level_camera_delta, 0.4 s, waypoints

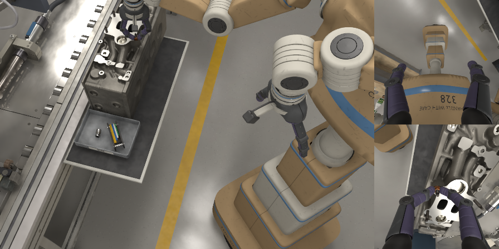R -149 1012 865, -5 100 1, -100 -5 -4, 7, tips 0 -11 146, 0 13 146. L 209 700 373, 16 98 9, -50 0 86, 126, tips 0 75 146, 0 -74 147. Camera 2117, 2 88 47, 100 -2 0

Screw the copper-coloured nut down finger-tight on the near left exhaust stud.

R499501499495611502493t500510495i500485494 L500500499501500500500
